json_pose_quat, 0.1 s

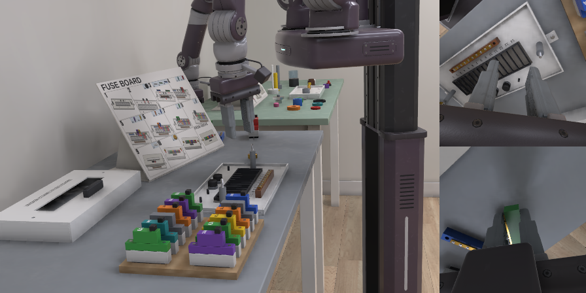R 399 -493 56, 1 0 -100, 55 -84 0, 20. L 290 303 182, -7 -14 -99, 88 46 -13, 37. Base. Camera 378 1518 427, -3 -97 -22, -100 5 -6
{"right": {"position": [0.399, -0.493, 0.056], "rotation": [0.000, -0.958, -0.286, -0.003], "gripper": 0.020}, "left": {"position": [0.290, 0.303, 0.182], "rotation": [0.007, 0.513, 0.855, -0.080], "gripper": 0.037}, "base": [0.000, 0.000, 0.000]}

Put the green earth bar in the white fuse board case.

{"right": {"position": [0.393, -0.492, 0.056], "rotation": [0.000, -0.974, -0.227, -0.003], "gripper": 0.000}, "left": {"position": [0.288, 0.275, 0.182], "rotation": [0.007, 0.487, 0.868, -0.098]}}
